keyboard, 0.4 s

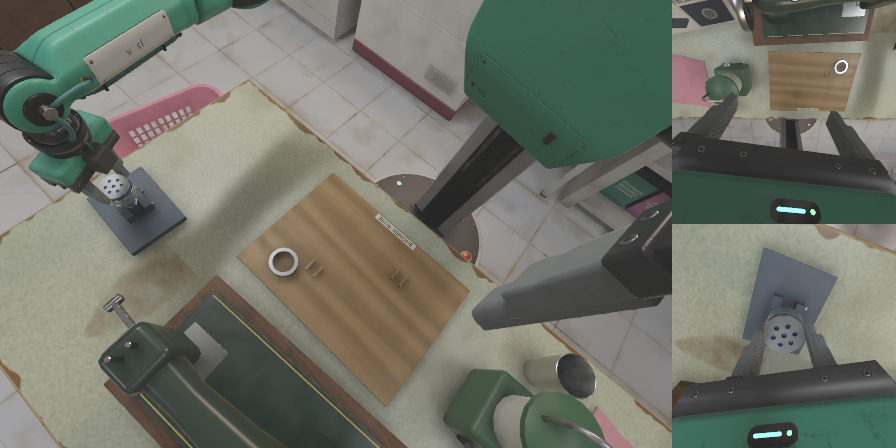R -333 526 282, -2 100 0, 27 0 96, 49. L 127 129 -26, 0 100 0, -62 0 79, 110. Camera 637, 11 91 39, 99 -12 0

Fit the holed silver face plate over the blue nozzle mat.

R> f7 w1 x6
